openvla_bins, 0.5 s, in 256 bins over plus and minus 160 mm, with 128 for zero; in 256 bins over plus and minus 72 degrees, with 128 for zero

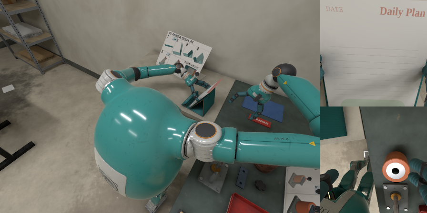R 399 10 752, -23 56 80, 75 62 -22, 104, tips 0 -61 145, 12 60 147, -12 60 147. L 282 -86 1008, 69 72 -8, -63 54 -56, 126, tips 0 80 143, 12 -80 143, -12 -80 143. Base. Camera 1633, 4 -68 -73

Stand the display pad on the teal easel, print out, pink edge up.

128 128 128 128 128 128 210 128 128 128 128 128 128 128 128 128 129 131 129 128 128 128 255 128 128 128 128 128 128 128 128 128 128 128 128
